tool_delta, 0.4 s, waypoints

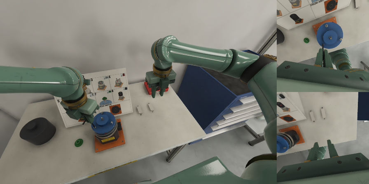R 88 366 340, 0 100 0, 96 0 28, 30. L -202 399 227, 0 100 0, 96 0 -28, 4. Base. Camera 628, 0 72 70, 100 0 0

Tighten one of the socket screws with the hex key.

L500500501500501528496 B500500500
